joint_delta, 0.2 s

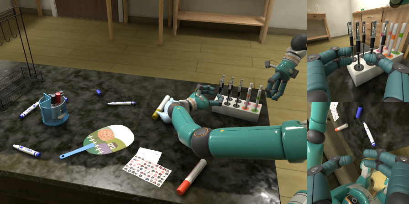R joints 99 71 -41 129 102 -62 162, 451 -19 644, -6 70 -71, 7 -71 -70, 21, tips 0 -19 129, 12 19 130, -12 19 130. L joints 96 45 -56 55 -17 62 160, 679 -7 551, -1 -100 -2, -100 1 -8, 22, tips 0 20 130, 12 -19 131, -12 -19 130. Torso joints 105. Base. Camera -35 905 1277, 65 -51 -57, -62 -79 0

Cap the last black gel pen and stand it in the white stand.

R500500500500500500500499t500500500i500499500m500500500 L499537515542449489382499t500499500i500500500m500500500 B500500500
